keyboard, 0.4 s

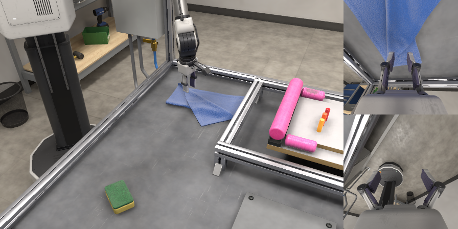R -655 610 714, 0 100 0, -95 0 -31, 96. L 46 735 1162, 5 99 14, -70 13 -70, 32. Camera 824, -2 60 80, 100 4 0

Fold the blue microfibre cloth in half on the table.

L> d24 f6 s75 k4 e15 j3
